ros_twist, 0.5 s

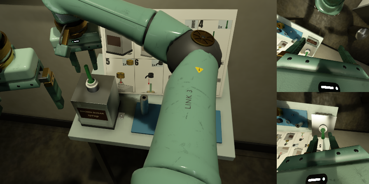R 527 -123 245, 0 0 -100, -6 100 0, 35. L 347 -39 337, 0 0 -100, 0 100 0, 110. Camera 74 -244 696, 61 -2 -79, -10 -99 -6

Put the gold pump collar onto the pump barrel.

right_twist: {linear: {x: -0.019, y: -0.044, z: 0.078}, angular: {x: 0.00, y: -0.01, z: 0.67}}
right_gripper: {position: 0.040}
left_twist: {linear: {x: 0.000, y: 0.000, z: 0.000}, angular: {x: 0.00, y: 0.00, z: 0.00}}
left_gripper: {position: 0.110}
